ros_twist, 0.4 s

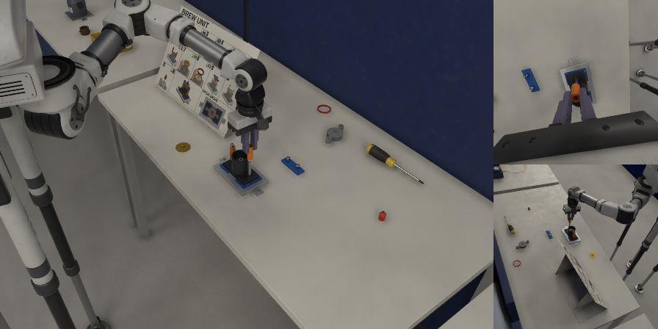R 695 -8 139, 0 0 -100, -96 -27 0, 15. Base. Camera 345 -983 988, 25 71 -66, 94 -33 0

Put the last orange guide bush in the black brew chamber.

twist: {linear: {x: -0.001, y: -0.002, z: -0.008}, angular: {x: 0.00, y: 0.00, z: 0.00}}
gripper: {position: 0.000}
cmd_vel: {linear: {x: 0.000, y: 0.000}, angular: {z: 0.000}}
